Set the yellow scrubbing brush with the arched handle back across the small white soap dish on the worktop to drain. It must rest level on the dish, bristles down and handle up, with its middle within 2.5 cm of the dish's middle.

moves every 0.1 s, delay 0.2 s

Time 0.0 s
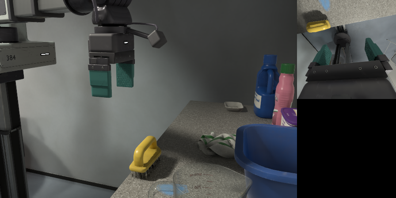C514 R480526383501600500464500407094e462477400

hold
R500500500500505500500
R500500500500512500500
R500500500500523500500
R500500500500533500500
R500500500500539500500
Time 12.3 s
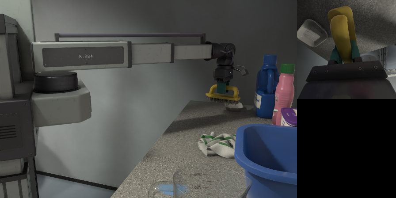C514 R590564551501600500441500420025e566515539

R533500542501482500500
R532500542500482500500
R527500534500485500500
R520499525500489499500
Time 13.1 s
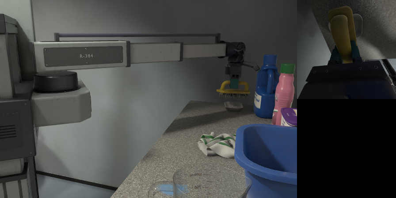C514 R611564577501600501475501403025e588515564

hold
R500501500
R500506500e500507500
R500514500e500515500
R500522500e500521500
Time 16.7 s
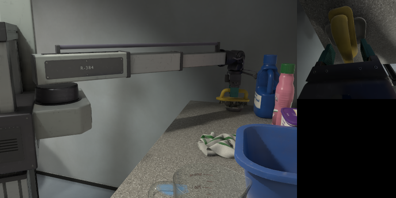C514 R611572577501600501476501403071e589524565

R500468500e500475500
R500469500e500475500
R500469500e500476500
R500469500e500476500
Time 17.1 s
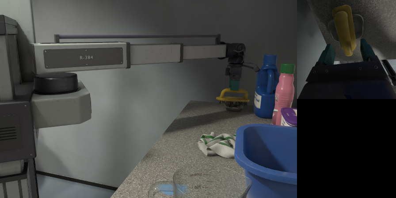C514 R611564577501600501476501403071e589517565

R500469500e500476500
R500469500e500476500
R500472500e500476500
R500478500e500478500
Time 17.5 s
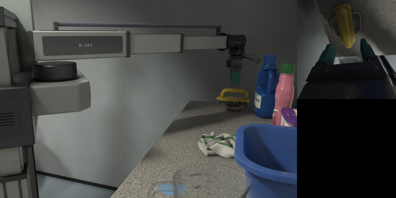C514 R611554577501600501476501403071e589506565

R500487500e500487500
hold
hold
hold
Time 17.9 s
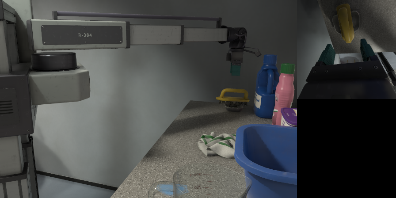C514 R611547577501600501476501403071e589498565

hold
hold
hold
hold
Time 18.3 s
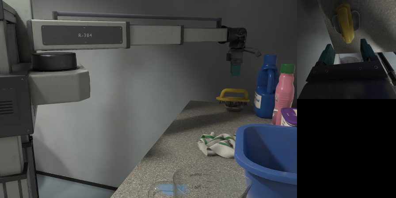C514 R611547577501600501476501403071e589498565

hold
hold
hold
hold
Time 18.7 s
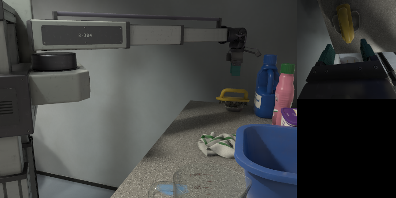C514 R611547577501600501476501403071e589498565

done
